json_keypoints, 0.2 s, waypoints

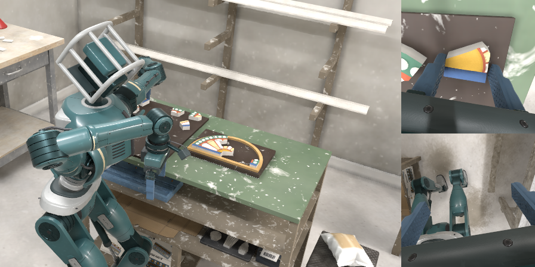R 321 -265 1137, 0 0 -100, 0 -100 0, 110. L -48 801 857, 0 0 -100, 42 91 0, 58. Base. Camera 609 -1355 1965, -13 86 -50, 98 20 8
{"right": {"points": [321.3, -264.7, 1257.0, 321.4, -199.5, 1137.1, 321.4, -329.5, 1136.9]}, "left": {"points": [-47.8, 800.6, 976.9, -31.8, 835.7, 856.9, -64.4, 765.4, 857.0]}, "base": [0.0, 0.0, 0.000]}

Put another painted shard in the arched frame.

{"left": {"points": [-48.0, 800.6, 976.9, -34.6, 829.8, 856.9, -61.8, 771.4, 856.9]}, "base": [-0.2, 0.5, 0.000]}
